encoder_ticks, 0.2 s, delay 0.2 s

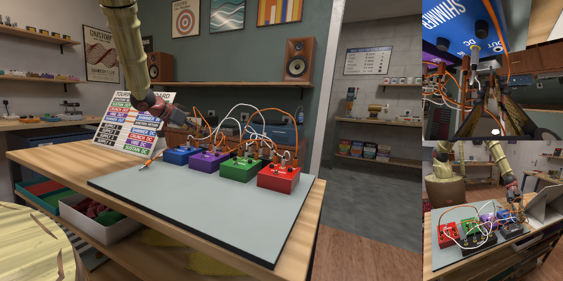R joints -35 47 18 78 -102 46 138, 814 313 108, 84 -27 -46, 30 95 0, 13. Torso joints 256. Camera 120 -207 253, 81 55 -20, 57 -82 4
1647,2578,2252,2936,890,2575,3620,13,256

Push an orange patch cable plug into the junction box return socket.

1641,2571,2257,2945,894,2576,3626,7,256
